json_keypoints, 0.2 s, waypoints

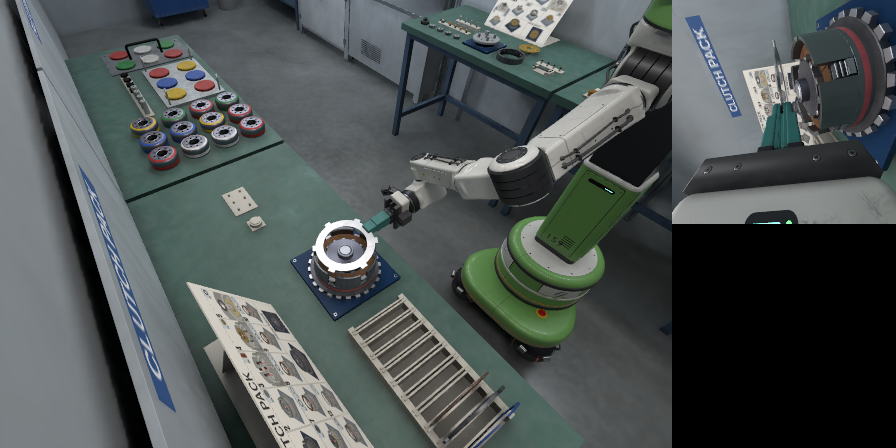R 848 -244 998, 99 -1 -15, -15 -1 -99, 2. Base. Camera 1280 207 1721, -38 -54 -75, -82 58 1
{"arm": {"points": [729.1, -242.9, 1016.2, 849.4, -244.2, 1008.9, 846.0, -244.5, 986.9]}, "base": [0.0, 0.0, 0.000]}

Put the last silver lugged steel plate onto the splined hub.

{"arm": {"points": [728.8, -243.0, 1002.3, 849.0, -244.7, 995.0, 846.0, -244.7, 974.8]}, "base": [0.1, -0.1, -0.001]}
